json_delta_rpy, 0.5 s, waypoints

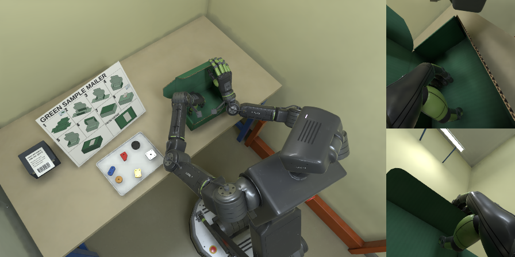R 619 -71 249, 99 12 6, -6 0 100, 60, tips 15 10 124, 21 88 125, 4 83 125, -13 84 121, -26 90 108. L 557 14 17, 1 0 -100, -27 96 -1, 58, tips 15 -10 124, 21 -83 126, 4 -84 125, -12 -84 121, -28 -86 109. Base. Camera -31 475 1280, 35 -28 -89, -48 -87 8

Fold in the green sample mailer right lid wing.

{"right": {"position": {"x": 4.5, "y": -0.6, "z": 3.4}, "rotation": {"roll": -0.6, "pitch": 6.5, "yaw": 0.0}, "grip": 0.61, "thumb": {"thumb_x": 0.1, "thumb_y": 0.1, "thumb_z": 0.0}, "index": {"index_x": 0.0, "index_y": -3.9, "index_z": 0.0}, "middle": {"middle_x": -0.1, "middle_y": 0.1, "middle_z": 0.0}, "ring": {"ring_x": -0.2, "ring_y": 0.3, "ring_z": -0.1}, "little": {"little_x": -0.9, "little_y": -5.6, "little_z": 1.2}}, "left": {"position": {"x": -2.6, "y": 3.9, "z": -15.0}, "rotation": {"roll": 0.5, "pitch": 0.5, "yaw": 0.1}, "grip": 0.62, "thumb": {"thumb_x": -0.1, "thumb_y": 1.1, "thumb_z": -0.3}, "index": {"index_x": -0.6, "index_y": -0.8, "index_z": 0.1}, "middle": {"middle_x": 0.0, "middle_y": -1.0, "middle_z": 1.0}, "ring": {"ring_x": 0.1, "ring_y": 0.2, "ring_z": 0.0}, "little": {"little_x": -0.1, "little_y": 0.0, "little_z": 0.0}}}
